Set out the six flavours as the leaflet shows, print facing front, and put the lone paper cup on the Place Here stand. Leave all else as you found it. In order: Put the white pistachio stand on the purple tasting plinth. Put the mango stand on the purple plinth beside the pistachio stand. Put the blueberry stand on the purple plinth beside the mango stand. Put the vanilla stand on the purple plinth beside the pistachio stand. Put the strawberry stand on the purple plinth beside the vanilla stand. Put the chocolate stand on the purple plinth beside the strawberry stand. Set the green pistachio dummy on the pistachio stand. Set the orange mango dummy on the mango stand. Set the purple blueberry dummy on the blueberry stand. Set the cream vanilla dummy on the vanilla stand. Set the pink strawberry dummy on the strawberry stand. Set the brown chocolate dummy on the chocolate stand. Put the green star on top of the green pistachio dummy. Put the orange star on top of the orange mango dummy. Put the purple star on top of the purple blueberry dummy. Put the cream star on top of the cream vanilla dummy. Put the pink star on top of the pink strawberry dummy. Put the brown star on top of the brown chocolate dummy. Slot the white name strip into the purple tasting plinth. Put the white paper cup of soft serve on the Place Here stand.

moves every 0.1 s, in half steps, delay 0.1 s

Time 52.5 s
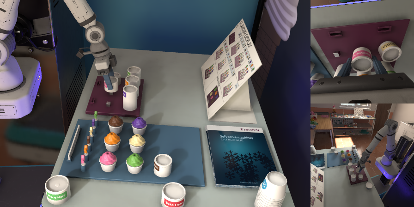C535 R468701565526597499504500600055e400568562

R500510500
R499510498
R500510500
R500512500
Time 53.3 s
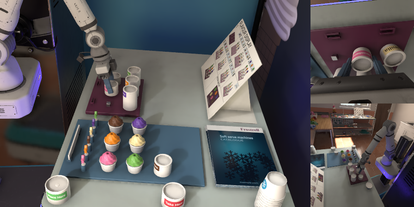C535 R468706565526597500503499600055e405570562

hold
hold
R500502500500500500512
hold
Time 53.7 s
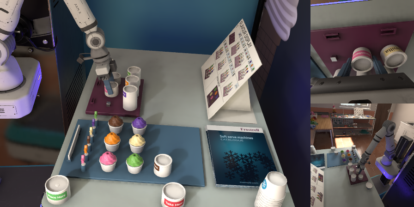C535 R468707565526597500503500600055e405570562

hold
hold
R500498500
R500490500
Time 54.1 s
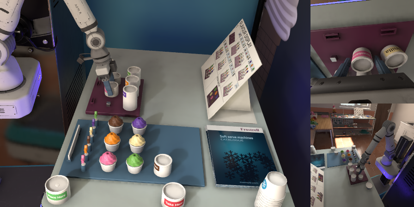C535 R468707565526597500503500600067e405571562

R500478500
R501458497
R504440491
R513434470
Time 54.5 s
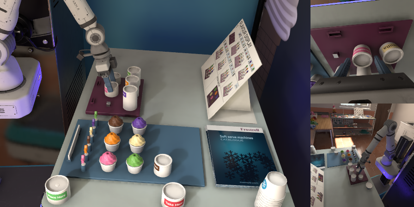C535 R469699565526597500503500600067e399568562

R525438446500498500500
R540450422
R546462409500498500507
R548474404498498501500
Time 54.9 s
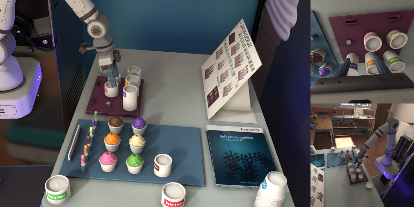C535 R475689551526597500502499600067e395566557

R548480399498498501500
R550486398500498500500
R550490398499498498500
R550494398499496498500
